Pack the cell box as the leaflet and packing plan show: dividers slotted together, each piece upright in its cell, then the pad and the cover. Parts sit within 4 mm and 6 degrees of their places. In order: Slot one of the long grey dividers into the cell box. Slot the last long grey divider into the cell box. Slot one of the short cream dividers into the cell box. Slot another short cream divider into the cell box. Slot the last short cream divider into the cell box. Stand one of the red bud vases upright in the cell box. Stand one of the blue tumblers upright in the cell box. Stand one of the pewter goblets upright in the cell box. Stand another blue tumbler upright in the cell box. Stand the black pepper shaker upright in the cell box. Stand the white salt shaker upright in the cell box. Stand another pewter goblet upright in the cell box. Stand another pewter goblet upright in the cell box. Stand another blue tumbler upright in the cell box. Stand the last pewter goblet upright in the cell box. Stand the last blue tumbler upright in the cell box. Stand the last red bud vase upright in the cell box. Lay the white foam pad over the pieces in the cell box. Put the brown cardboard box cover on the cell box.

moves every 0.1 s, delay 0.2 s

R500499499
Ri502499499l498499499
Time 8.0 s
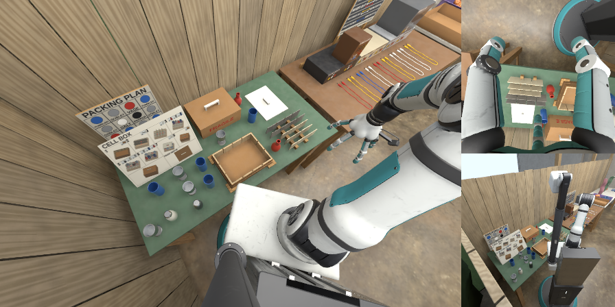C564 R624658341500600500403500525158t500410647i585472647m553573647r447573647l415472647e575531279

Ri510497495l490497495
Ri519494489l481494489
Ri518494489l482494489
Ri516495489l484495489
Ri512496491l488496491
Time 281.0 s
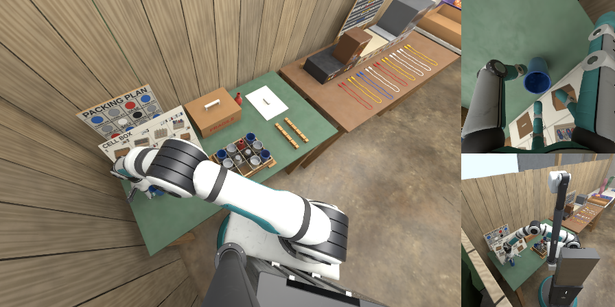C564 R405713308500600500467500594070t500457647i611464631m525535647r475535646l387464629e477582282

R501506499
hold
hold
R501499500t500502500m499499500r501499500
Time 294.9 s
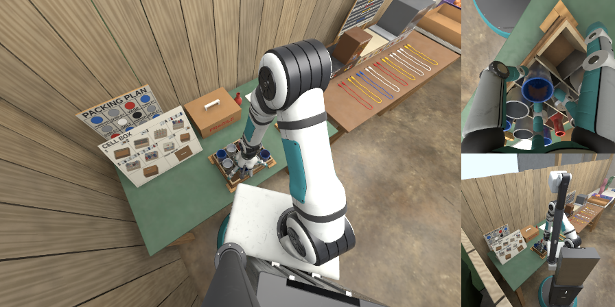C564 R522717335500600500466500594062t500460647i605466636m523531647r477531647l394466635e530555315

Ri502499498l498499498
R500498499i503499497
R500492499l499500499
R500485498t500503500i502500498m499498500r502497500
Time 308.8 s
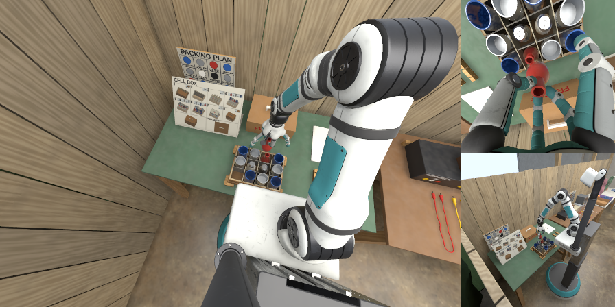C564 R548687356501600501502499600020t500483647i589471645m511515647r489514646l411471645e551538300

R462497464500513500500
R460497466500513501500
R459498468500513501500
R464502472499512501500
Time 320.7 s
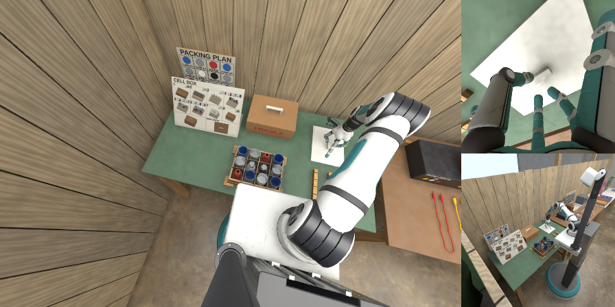C564 R652725376499600499596500474036t500474647i613463629m515521647r485521647l387464629e607591320

hold
hold
R499499499
hold
hold
R499499499
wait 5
R500500499
R500502499
R499504499
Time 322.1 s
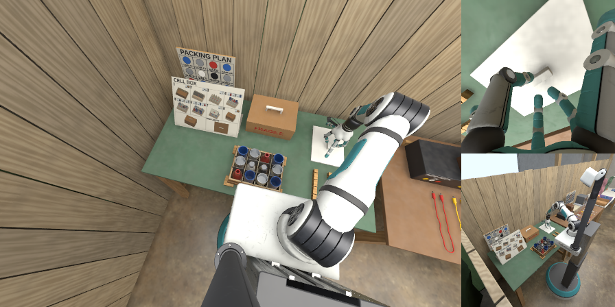C564 R652726376500600499596500474036t500474647i613463629m515521647r485521647l387464629e607591320

R499505500
R500505500
R500505499
R500505499
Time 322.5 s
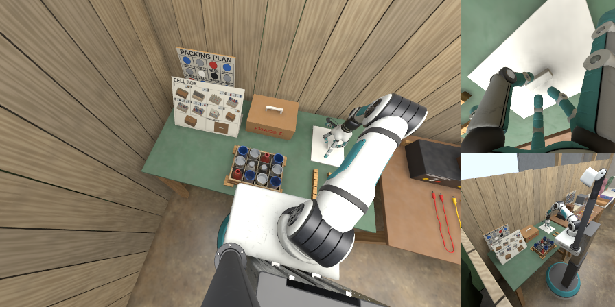C564 R652728376500600499596500474036t500474647i613463629m515521647r485521647l387464629e607592320

R500505500
R499505500
R499504499
R499504499
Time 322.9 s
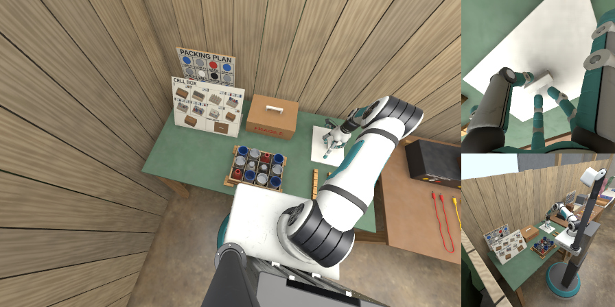C564 R652730376500600499596500474036t500474647i613463629m515521647r485521647l387464629e608595321

R500504499
R500504499
R500503499
R500503500
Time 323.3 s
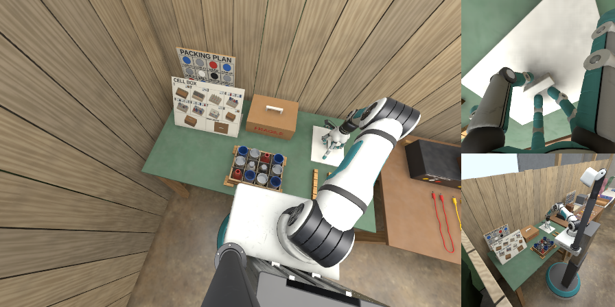C564 R652733376499600499596500474036t500474647i613463629m515521647r485521647l387464629e608597321

R500502500
R499501499
R499501499
Rr499500500
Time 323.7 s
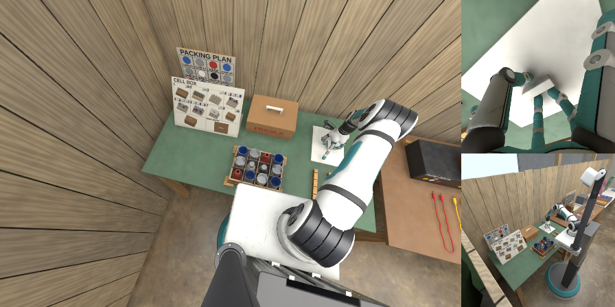C564 R652734377500600499596500474036t500474647i613463629m515521647r485521647l387464629e608598321

R499499499
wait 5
Rt500501500m499499500r501499500
Rt500505500m497496500r503496500
hold
Rt500505500m497496500r503496500
Rt500505500m497496500r503495500
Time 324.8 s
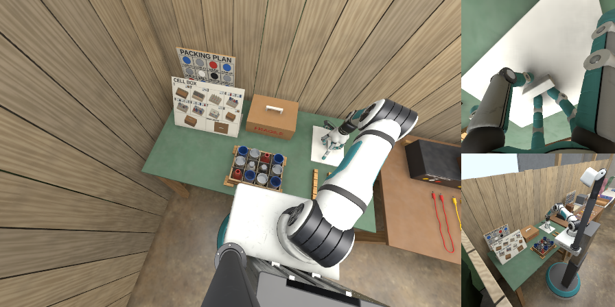C564 R652734377500600499596500474034t500476647i613463629m515520647r485520647l387464629e608598321

Rt500505500m497496500r503496500
Rt500505500m497496500r503495500
Rt500505500m497495500r501499500
Rt500503498m498497498r502497498
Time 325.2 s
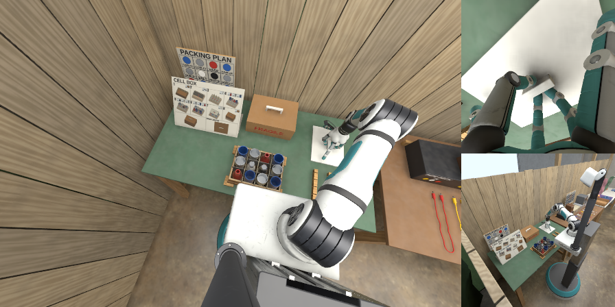C564 R652734377500600499596500474021t500482647i613463629m511515647r489515647l387464629e608598321

Rt500508495i498501502m495493495r505493495l502500502
Rt500513491i495502505m493490492r508489492l505501505
Rt500515491i493502506m492489492r508489492l507502506
Ri493502506m493489493l507502506
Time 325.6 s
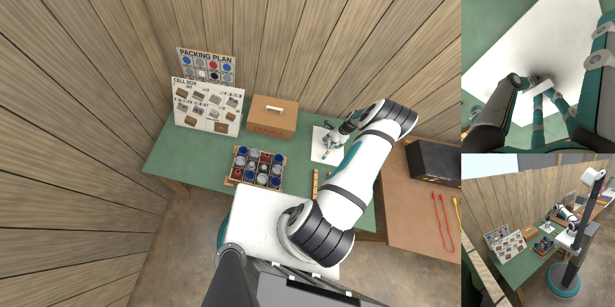C564 R652734377500600499596500474018t500484647i613463629m510514647r490514647l387464630e608598321

Ri494502505r507489494l506502505
Ri494502505l506502505
Ri495502504m494489494
hold
